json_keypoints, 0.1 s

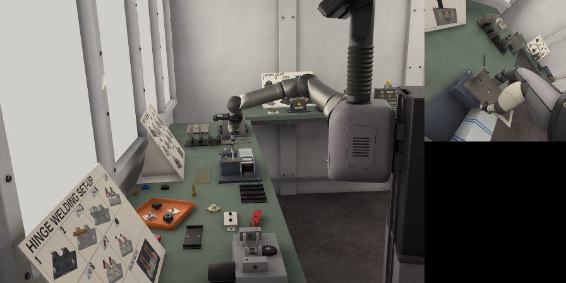R 528 -479 972, 1 0 -100, 25 -97 1, 50, tips 12 8 104, 20 71 105, 5 71 105, -9 36 47. Base. Camera 131 1129 1403, 28 -93 -25, -96 -28 -5
{"arm": {"points": [527.2, -478.0, 1092.0, 519.4, -444.7, 971.8, 537.2, -512.4, 972.3], "thumb": [12.3, 8.3, 104.4], "index": [19.9, 70.7, 105.5], "middle": [5.4, 71.0, 105.2], "ring": [-8.6, 36.3, 46.6]}, "base": [0.0, 0.0, 0.000]}

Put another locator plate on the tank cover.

{"arm": {"points": [527.2, -478.2, 1089.8, 521.5, -452.1, 969.6, 535.4, -505.3, 970.0], "thumb": [15.3, 40.6, 96.9], "index": [18.7, 53.7, 103.4], "middle": [4.9, 56.4, 102.1], "ring": [-8.6, 36.3, 46.5]}, "base": [-0.1, -0.2, 0.000]}
